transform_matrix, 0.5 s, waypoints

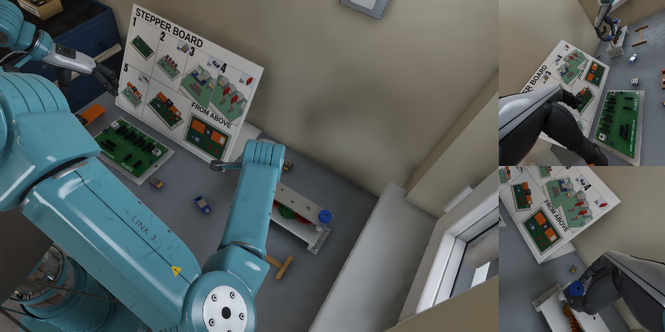R 333 -465 119, 0 0 -100, 100 4 0, 18, tips 17 24 124, 15 69 125, 7 44 70. L 367 -15 180, 0 0 -100, -59 80 0, 96, tips 15 12 123, 21 -106 124, 4 -106 125. Base. Camera -119 -539 786, 57 12 -81, 31 -95 7
right matrix: -0.044 0.999 -0.001 0.333 0.999 0.044 0.000 -0.465 0.000 -0.001 -1.000 0.119; gripper: 0.018; thumb: 0.017 0.024 0.124; index: 0.015 0.069 0.125; middle: 0.007 0.044 0.070
left matrix: -0.805 -0.594 0.002 0.367 -0.594 0.805 -0.001 -0.015 -0.001 -0.002 -1.000 0.180; gripper: 0.096; thumb: 0.015 0.012 0.123; index: 0.021 -0.106 0.124; middle: 0.004 -0.106 0.125
base: 0.000 0.000 0.000

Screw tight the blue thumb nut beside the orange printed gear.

right matrix: -0.043 0.999 -0.001 0.333 0.999 0.043 0.000 -0.465 0.000 -0.001 -1.000 0.119; gripper: 0.003; thumb: 0.001 0.035 0.124; index: 0.031 0.059 0.124; middle: 0.007 0.044 0.069
left matrix: -0.805 -0.594 0.001 0.367 -0.594 0.805 -0.001 -0.015 -0.001 -0.002 -1.000 0.180
